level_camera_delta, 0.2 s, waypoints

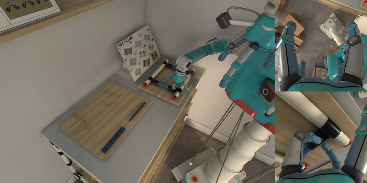R 260 757 816, -6 100 4, -61 0 -79, 6, tips 0 -10 112, 96 0 108, 0 10 111, -96 0 109. L 248 225 291, 0 100 0, -45 0 89, 126, tips 0 73 123, 73 0 123, 0 -73 123, -73 0 123. Base. Camera 1616, 0 70 72, 100 0 0

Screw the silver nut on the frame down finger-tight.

R500500500503443498501t500500500i500500500m500500500r500500500 L500500500 B500500500
